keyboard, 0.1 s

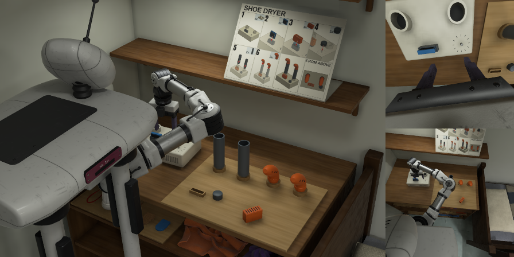R -147 1078 1844, 1 100 0, 93 -1 -38, 67. Base. Camera 2064, -2 51 86, 100 3 0

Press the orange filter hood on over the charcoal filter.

> d15 s19 q2 z17
